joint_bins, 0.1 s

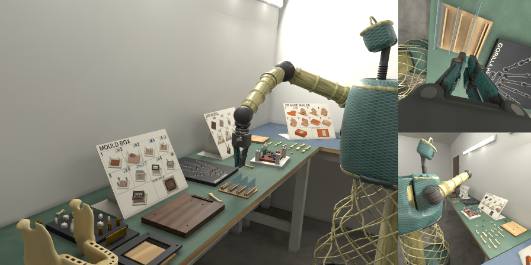R joints 113 -16 61 78 -57 -64 0, 632 379 984, -1 0 -100, 99 -17 -1, 8. Torso joints 685. Base. Camera 244 1921 1487, 36 -91 -22, -93 -37 4

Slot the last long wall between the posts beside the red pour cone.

127 127 127 126 128 129 128 20 128 128 128 128
